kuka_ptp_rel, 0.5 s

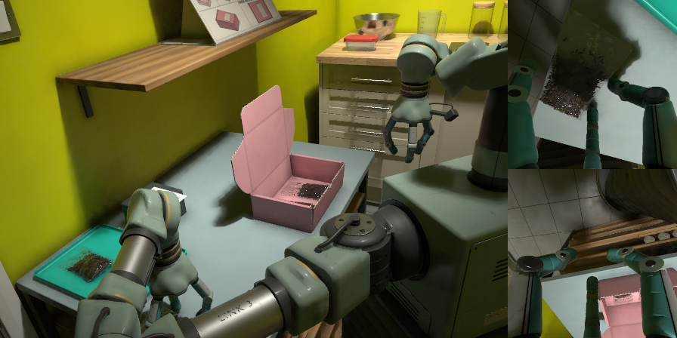R joints 104 35 -73 118 -117 133 129, 384 -139 943, 0 1 -100, 1 100 1, 47, tips 0 -32 146, 27 16 146, -27 16 146. L joints 86 110 -77 133 -120 118 -4, 208 482 818, -1 -3 -100, 98 21 -1, 83, tips 0 32 146, 73 -43 146, -28 -16 147. Torso joints 184. Base. Camera -357 476 1413, 85 -24 -48, -32 -94 -8

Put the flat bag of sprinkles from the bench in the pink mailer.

R: PTP_REL {A1 -0.01, A2 0.00, A3 -0.03, A4 -0.05, A5 -0.01, A6 -0.01, A7 -0.05}
R: GRIP(46.6)
L: PTP_REL {A1 2.58, A2 3.95, A3 -3.10, A4 -1.79, A5 4.04, A6 -5.39, A7 -2.88}
L: GRIP(83.1)
